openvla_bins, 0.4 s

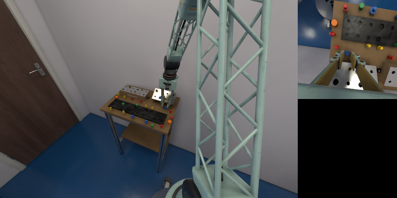R 136 38 874, -1 77 64, -92 -26 31, 29. Base. Head -21 39. Camera 1523, 0 -78 -63

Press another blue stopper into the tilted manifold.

129 130 130 128 128 126 34 128 128 128 128 128
